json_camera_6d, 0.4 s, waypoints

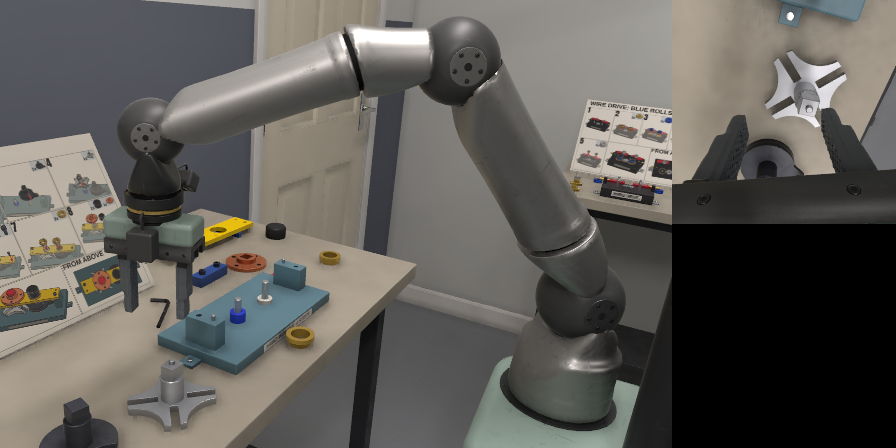R -230 103 758, -8 94 33, 99 12 -11, 58. Camera 1360, 8 -94 -33
{"arm": {"position": [-0.230, 0.103, 0.758], "rotation": [0.142, -0.318, 0.937, 0.987, 0.118, -0.110], "gripper": 0.058}}

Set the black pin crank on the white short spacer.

{"arm": {"position": [-0.269, 0.123, 0.673], "rotation": [0.569, -0.235, 0.788, 0.819, 0.246, -0.518], "gripper": 0.061}}
